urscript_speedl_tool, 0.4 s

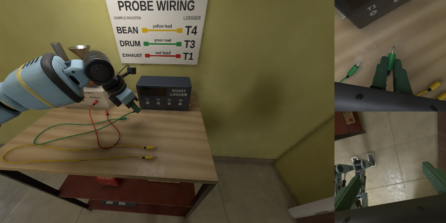R 448 200 22, 0 100 0, 100 0 -7, 110. L -133 301 369, 27 93 25, 69 0 -73, 12. Base. Head 4 40. Camera 391, 0 65 76, 100 0 0

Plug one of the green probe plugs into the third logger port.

speedl(in_tool([0.000, 0.000, 0.000, 0.00, 0.00, 0.00]), a=5) # right
rq_move(0) # right
speedl(in_tool([0.105, 0.077, 0.039, 0.27, 0.01, -0.63]), a=5) # left
rq_move(255) # left
set_base([0.000, 0.000, 0.000])
set_head([0.00, 0.00])
